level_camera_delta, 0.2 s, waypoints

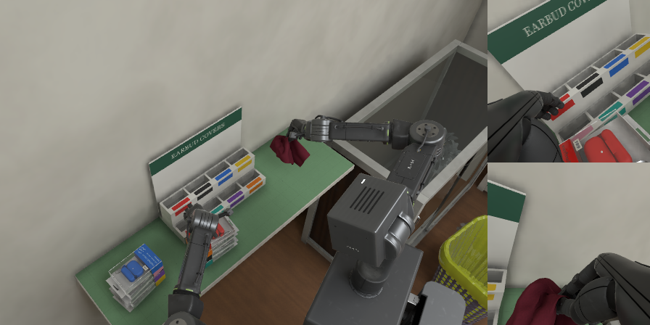R 189 1107 1052, -29 95 8, -12 -12 98, 0, tips 16 34 105, 18 46 107, 4 43 106, -9 34 100, -24 40 92. L -87 1180 756, 22 96 15, 57 -1 -82, 81, tips 13 19 99, 18 -100 98, 3 -99 100, -10 -99 97, -23 -95 81. Base. Camera 2207, 2 76 65, 100 -3 0

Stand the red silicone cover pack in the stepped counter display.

R536534546494522494500t503541472i497471484m500487492r500500499 L500504500499501501500t500498501i500502501m500500500r500500500l499499499 B500500500
